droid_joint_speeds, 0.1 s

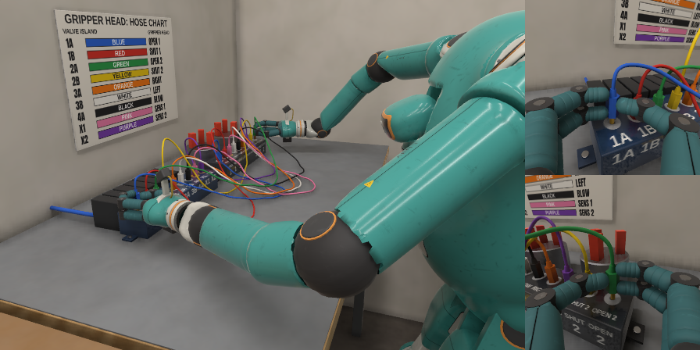R joints 69 71 -119 58 89 57 113, 627 -510 84, 95 31 -3, 31 -95 6, 7, tips 0 -12 128, 12 11 131, -12 12 130. L joints 49 44 -56 81 117 20 34, 676 138 80, 90 -43 -3, -43 -90 -1, 7, tips 0 12 129, 12 -12 130, -12 -12 130. Torso joints 486. Base. Camera 198 813 391, 27 -91 -32, -96 -29 -1

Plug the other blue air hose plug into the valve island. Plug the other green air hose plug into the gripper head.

[-0.06, -0.07, 0.02, -0.09, 0.01, 0.02, 0.01, 1.00, 0.000, 0.000, 0.000, 0.000, -0.006, -0.011, 0.000, 0.000, 0.000, -0.04, -0.06, 0.05, -0.06, -0.18, -0.03, 0.10, 1.00, 0.000, 0.000, 0.000, 0.000, 0.000, 0.000, 0.000, 0.000, 0.000, -0.001, 0.000, 0.000, 0.00]
